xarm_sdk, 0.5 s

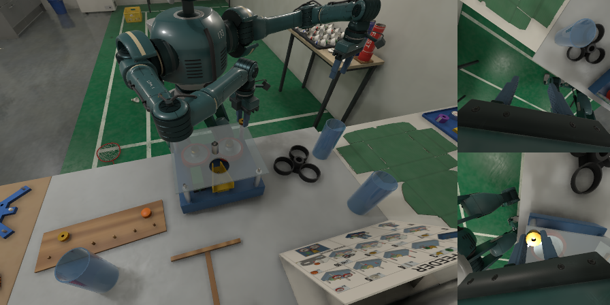R 293 28 169, 0 1 -100, 100 -3 0, 27. L 417 412 292, 0 0 -100, -7 -100 0, 60. Base. Camera 729 -407 693, -50 42 -76, 64 77 1
right.set_servo_cartesian([293.2, 28.4, 169.1, 179.9, -0.3, 88.0])
right.set_gripper_position(211)
left.set_servo_cartesian([416.7, 412.3, 291.9, 179.9, 0.0, -4.1])
left.set_gripper_position(461)
base.move(0.0, 0.0, 0.0)

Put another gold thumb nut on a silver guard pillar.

right.set_servo_cartesian([293.3, 27.1, 160.0, 179.9, 0.0, 88.0])
right.set_gripper_position(159)
left.set_servo_cartesian([416.7, 411.6, 292.1, 179.9, 0.0, -4.1])
base.move(0.1, 0.0, 0.0)
